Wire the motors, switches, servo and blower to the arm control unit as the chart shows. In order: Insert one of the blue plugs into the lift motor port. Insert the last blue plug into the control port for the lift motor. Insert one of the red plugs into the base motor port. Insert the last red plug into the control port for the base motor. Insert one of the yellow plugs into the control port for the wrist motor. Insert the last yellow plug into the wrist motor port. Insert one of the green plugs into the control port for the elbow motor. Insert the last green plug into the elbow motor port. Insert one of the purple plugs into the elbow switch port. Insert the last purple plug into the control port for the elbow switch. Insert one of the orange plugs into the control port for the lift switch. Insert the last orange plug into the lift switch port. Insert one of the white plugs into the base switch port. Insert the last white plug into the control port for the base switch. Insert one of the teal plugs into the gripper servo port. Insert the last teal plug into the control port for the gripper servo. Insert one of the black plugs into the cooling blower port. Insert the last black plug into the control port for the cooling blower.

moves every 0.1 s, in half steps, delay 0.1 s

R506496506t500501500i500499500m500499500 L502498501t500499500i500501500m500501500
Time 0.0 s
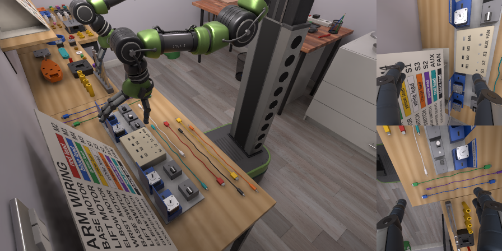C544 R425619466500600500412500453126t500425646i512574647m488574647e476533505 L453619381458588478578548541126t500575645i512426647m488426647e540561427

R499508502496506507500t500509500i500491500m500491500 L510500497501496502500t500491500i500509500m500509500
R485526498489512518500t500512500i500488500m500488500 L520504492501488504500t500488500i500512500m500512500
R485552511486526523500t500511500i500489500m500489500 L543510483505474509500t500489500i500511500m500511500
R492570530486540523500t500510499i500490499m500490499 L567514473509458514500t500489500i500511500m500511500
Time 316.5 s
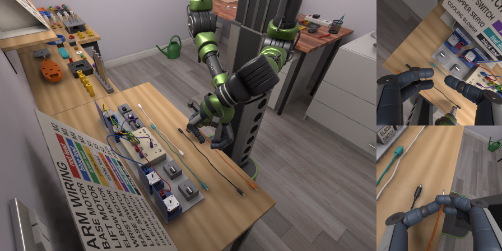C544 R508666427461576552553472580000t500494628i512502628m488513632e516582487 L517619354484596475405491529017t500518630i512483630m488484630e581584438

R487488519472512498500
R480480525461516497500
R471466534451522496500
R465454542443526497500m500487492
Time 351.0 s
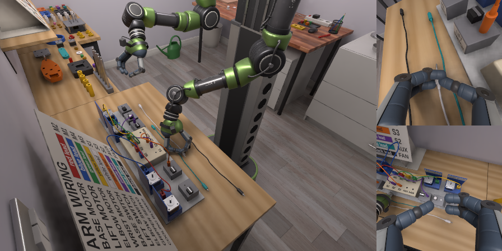C544 R441618443462580453417494556018t500482629i512517631m488517631e523584521 L499673390539576447408528473000t500507627i512502627m488488631e570586424

L502460501t500493497i500501499m500510495
L501468502t500495498i500500499m500509496
Li500501500
L502490499
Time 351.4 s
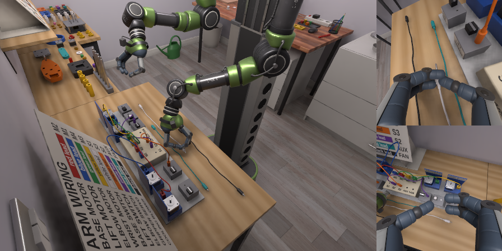C544 R442618443462580453417494556018t500482629i512517631m488517631e523584521 L499667390538576447408528473000t500507628i512500628m488488632e573586424

hold
hold
L502500501
L502500501501498502500
L506496500499494504500
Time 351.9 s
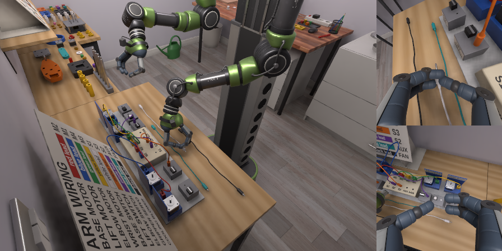C544 R441618443462580453417494556018t500482629i512517631m488517631e523584521 L499666390539576447408528473000t500508628i512500629m488489632e573586424

L511490496500488508500
L519484492500478515500
L526476490501470523500
L536468487501460531500
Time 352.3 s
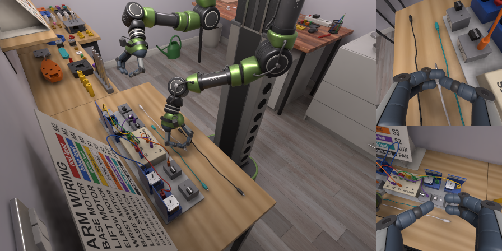C544 R441618443462580453417494556018t500482629i512517631m488517631e523584521 L501664389538579452410521462000t500508628i512500629m488489632e577586424

L544464487502452535500
L547460483501448537500
L547458483500446540500t500492495i500504497m500511494
L547458483500446540500t500493496i500503498m500510494
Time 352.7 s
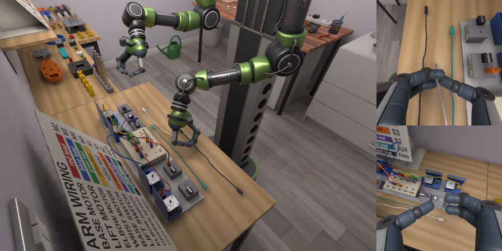C544 R442618443462580453417494556018t500482629i512517631m488517631e523584521 L508658387533587463420504440000t500508628i512500629m488489632e588585425

L547458483500446540500
L548458485497446539500t500491494i500504497m500512493
L547458483497446539500t500492496i500503498m500511494
L547460483495446537500t500491494i500504497m500512493
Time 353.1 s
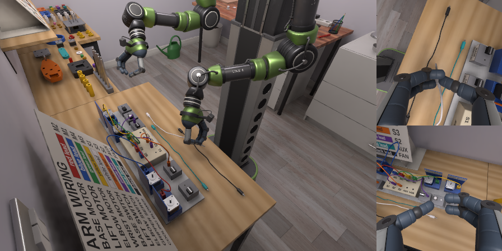C544 R442618443462580453417494556018t500482629i512517631m488517631e523584521 L516651384521594472446487417000t500508628i512501628m488489632e598582428

L547462482495446537500t500490493i500506496m500513492
L543470476492446536500t500493496i500503498m500511494
L537478472492444536500
L531488465492444534500t500494497i500501499m500510494
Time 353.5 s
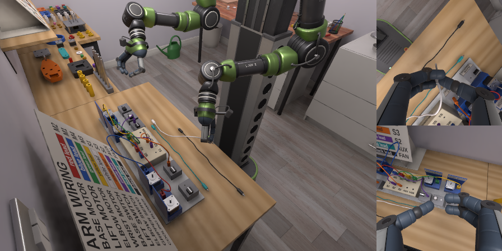C544 R442618443462580453417494556018t500482629i512517631m488517631e523584521 L524644379506596474486475404000t500507628i512501628m488489632e606580432

L528492462491442532500i500502498
L526498456488442531500t500492495i500504498m500512493
L524500455487442531500t500493496i500503498m500510494
L513502452483446532500t500492495i500504498m500512493
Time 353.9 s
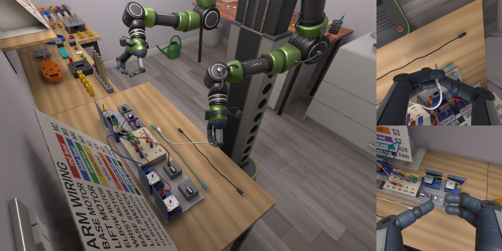C544 R442618443462580453417494556018t500482629i512517631m488517631e523584521 L528644373497595470521471407000t500507628i512501628m488489632e605580436

L496504453480448536500t500490493i500505496m500513492
L473508452476452537500t500489492i500506496m500514491
L452512452472454540500t500487491i500507495m500515490
L435516451469458541500t500486490i500508494m500517489
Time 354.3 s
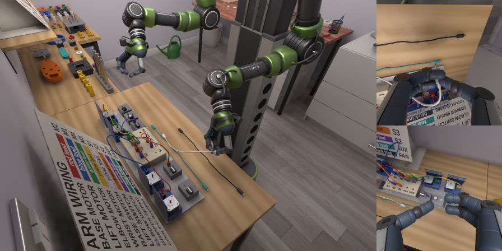C544 R442618443462580453417494556018t500482629i512517631m488517631e523584521 L526645364488589456555470422000t500507628i512502628m488488632e599582435

L424518450464460540500t500489493i500505497m500514491
L418520452464464538500t500493496i500502499m500512493
L419522456463466536500t500495497i500500499m500510494
L432528462468472531500i500501499
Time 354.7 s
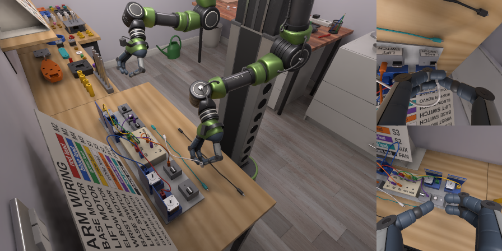C544 R442618443462580453417494556018t500482629i512517631m488517631e523584521 L512648354481573435579472445000t500507628i512502628m488488632e584585427

L447532470474480525500
L466536483482488516500t500494497m500510494
L483536493490494509500t500492495i500504498m500512493
L495530497t500490494i500505497m500513492
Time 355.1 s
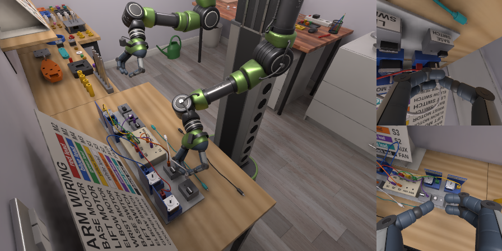C544 R441618443462580453417494556018t500482629i512517631m488517631e523584521 L502654349480559422589477460000t500507628i512501628m488489632e571586423

L500522500t500494497i500502499m500510494
hold
L501506502
hold
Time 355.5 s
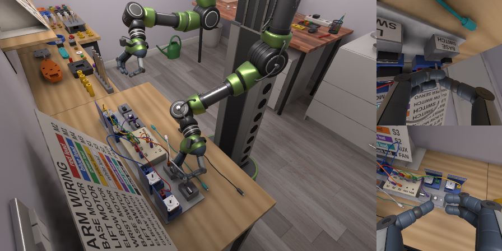C544 R442618443462580453417494556018t500482629i512517631m488517631e523584521 L502657349480559422589477460000t500508628i512501629m488489632e569586422

hold
hold
hold
L502502499
L502504499499500498500
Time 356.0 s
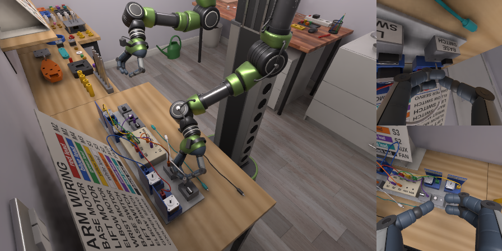C544 R442618443462580453417494556018t500482629i512517631m488517631e523584521 L502658349480559422589477460000t500508628i512501629m488489632e569586422

L500506500
L500508500
L500508500
L501506502
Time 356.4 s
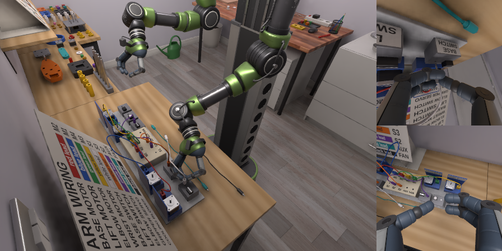C544 R442618443462580453417494556018t500482629i512517631m488517631e523584521 L502659349480559422589476460000t500508628i512501629m488489632e568586422

L502504501
L502504501
L502504501
L501504502
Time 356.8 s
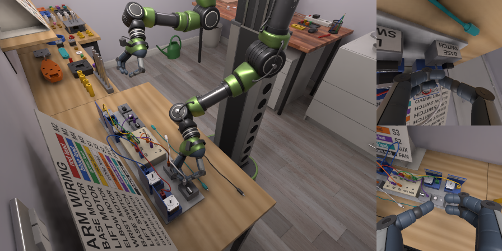C544 R442618443462580453417494556018t500482629i512517631m488517631e523584521 L502660349480559421589476460000t500508628i512501629m488489632e567585422

L500504500
L500506500
L502506499
L502506501t500493496i500503498m500511494
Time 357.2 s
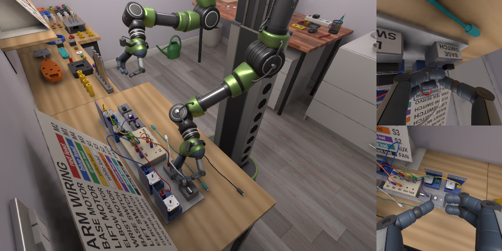C544 R442618443462580453417494556018t500482629i512517631m488517631e523584521 L502661349480559421589476460000t500508628i512501629m488489632e566585421

Lt500491494i500504497m500512493
Lt500490493i500505496m500513492
Lt500488492i500506496m500515491
Lt500487491i500507495m500516490
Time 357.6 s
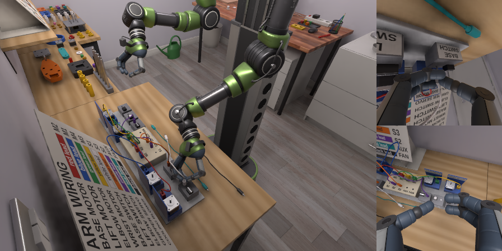C544 R442618443462580453417494556018t500482629i512517631m488517631e523584521 L502661349480559421589476460000t500507628i512503627m488488632e566585421

Lt500486490i500507495m500517489
Li500507495
L502504501494500500500
L503506503492500500500
L503508503504500499500
L503510503522500497500
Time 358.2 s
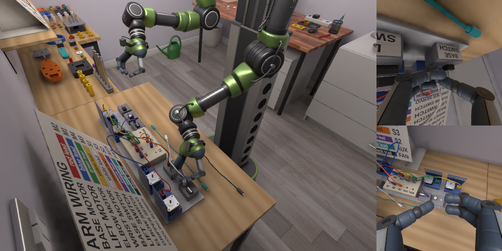C544 R442618443462580453417494556018t500482629i512517631m488517631e523584521 L502662349480557420589476461000t500507628i512503627m488488632e565585421

L505510503532500496500
L505512503536500495500
L505514503536500495500
L505514503536500493500
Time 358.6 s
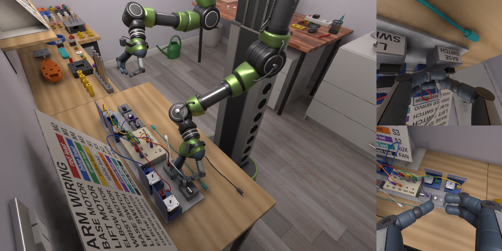C544 R442618443462580453417494556018t500482629i512517631m488517631e523584521 L502663349482572433588482456000t500507628i512503627m488488631e568586421

L503516503528500496500
L503518503520500496500
L503516503512500498500
hold
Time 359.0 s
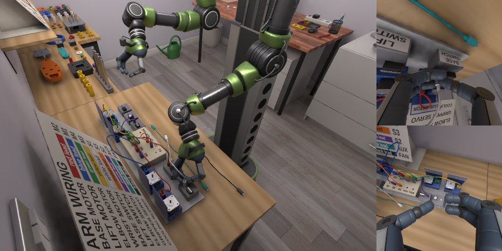C544 R442618443462580453417494556018t500482629i512517631m488517631e523584521 L502664349483580442588485454000t500507627i512503627m488488631e567586421

hold
hold
L502504501
L502500499500500500500t500490493i500505496m500514492
L502498499t500496498i500502499m500505498
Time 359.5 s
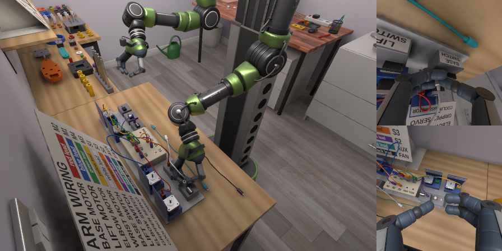C544 R442618443462580453417494556018t500482629i512517631m488517631e523584521 L502664349483581443588486454000t500507627i512503627m488488632e568586421

Lt500501500i500499500m500499500
Lt500502500i500498500m500498500
Lt500504500i500497500m500497500
Lt500505500i500496500m500496500
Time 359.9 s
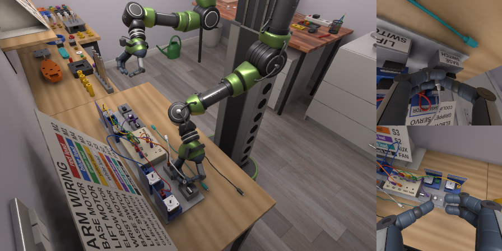C544 R442618443462580453417494556018t500482629i512517631m488517631e523584521 L502664349483581443588486454000t500509627i512501628m488486632e568586421

Lt500508501i500485501m500492499
Lt500506502i500485502m500496499
Lt500505501i500487502m500499499
Lt500502501i500493502
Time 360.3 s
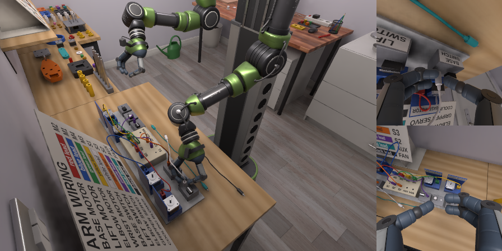C544 R441618443462580453417494556018t500482629i512517631m488517631e523584521 L502664349483581443588486454015t500517629i512487629m488481631e568586421

Lm500502500
L501492504t500501501i500498501
L502482508
L505464515
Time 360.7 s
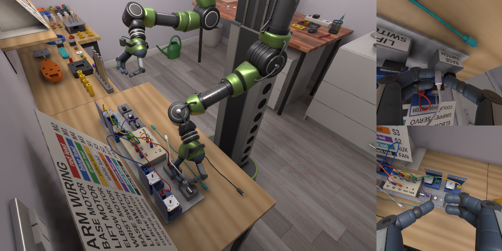C544 R442618443462580453417494556018t500482629i512517631m488517631e523584521 L502663350483581443588486454018t500518629i512484630m488483631e568586421

L509448522501498502500
L520440532506494506500
L531442541513488515500
L541456552524480524500
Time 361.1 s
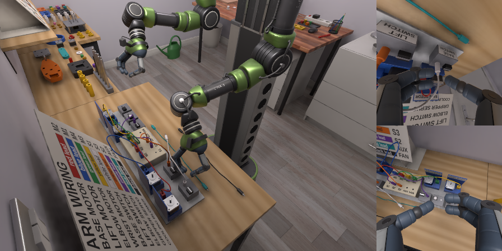C544 R442618443462580453417494556018t500482629i512517631m488517631e523584521 L506652356481583447590493458018t500518630i512484630m488483631e576586425

L542472562533474532500
L527486573543470537500
L505494584548470540500
L474498594554474540500
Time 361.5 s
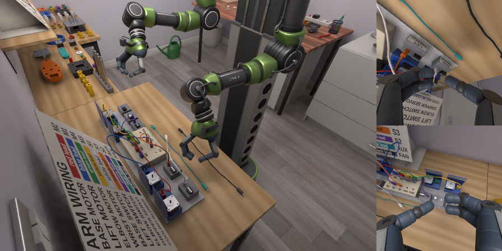C544 R442618443462580453417494556018t500482629i512517631m488517631e523584521 L510650370470589465595523477018t500518630i512484630m488483631e586585430

L449502601558478539500
L430504607563480535500
L419504611566482532500
L416504609568484525500
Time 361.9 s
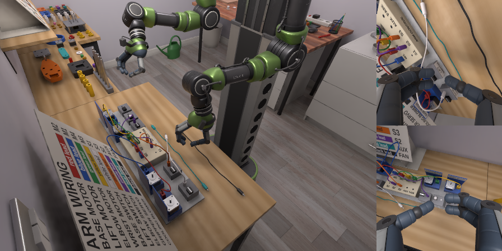C544 R442618443462580453417494556018t500482629i512517631m488517631e523584521 L499651387456589490590544499018t500518630i512484631m488483631e586585429

L419508604571484520500
L430514593572482511500
L442524576570480504500
L457534557564478497500
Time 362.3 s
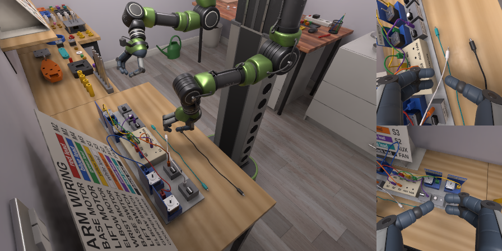C544 R442618443462580453417494556018t500482629i512517631m488517631e523584521 L485654406448582525584544532018t500518630i512484630m488483631e577586425

L468546539556478493500
L480550525544482493500
L486550515530486495500
L493540511516492497500
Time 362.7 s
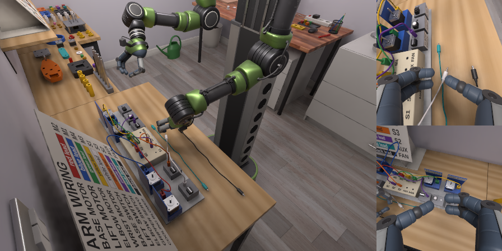C544 R441618443462580453417494556018t500482629i512517631m488517631e523584521 L481662411448576539581530550018t500518630i512484631m488483631e568586420

L496530507508496498500
L499516504
L501508502
hold
